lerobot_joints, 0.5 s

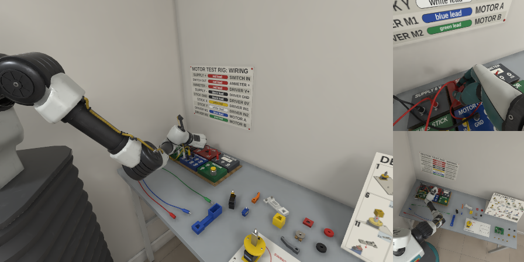R joints 5 33 67 -17 -42 125, 476 -599 81, 67 -4 -75, -7 -100 0, 0, tips 15 37 124, 16 59 125, 7 45 63, -10 42 56, -22 42 51. Torso joints 452. Base. Camera -463 -476 580, 91 -11 -41, -15 -99 -7
{"j1.pos": 4.6, "j2.pos": 33.2, "j3.pos": 67.4, "j4.pos": -16.5, "j5.pos": -41.8, "j6.pos": 124.6, "grip.pos": 0, "thumb_x.pos": 15.3, "thumb_y.pos": 36.8, "thumb_z.pos": 124.3, "index_x.pos": 15.7, "index_y.pos": 58.6, "index_z.pos": 125.4, "middle_x.pos": 6.8, "middle_y.pos": 44.8, "middle_z.pos": 63.0, "ring_x.pos": -10.0, "ring_y.pos": 42.0, "ring_z.pos": 56.1, "little_x.pos": -21.7, "little_y.pos": 41.9, "little_z.pos": 50.7, "t1.pos": 452.1, "forward.pos": 0.0, "left.pos": 0.0, "turn_left.pos": 0.0}

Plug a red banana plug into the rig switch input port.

{"j1.pos": 4.6, "j2.pos": 33.2, "j3.pos": 67.4, "j4.pos": -16.5, "j5.pos": -41.8, "j6.pos": 124.5, "grip.pos": 0, "thumb_x.pos": 15.3, "thumb_y.pos": 44.8, "thumb_z.pos": 122.3, "index_x.pos": 17.0, "index_y.pos": 50.5, "index_z.pos": 122.9, "middle_x.pos": 6.8, "middle_y.pos": 44.8, "middle_z.pos": 62.8, "ring_x.pos": -10.0, "ring_y.pos": 43.0, "ring_z.pos": 56.1, "little_x.pos": -21.4, "little_y.pos": 41.9, "little_z.pos": 50.5, "t1.pos": 452.1, "forward.pos": -0.1, "left.pos": 0.1, "turn_left.pos": 0.0}
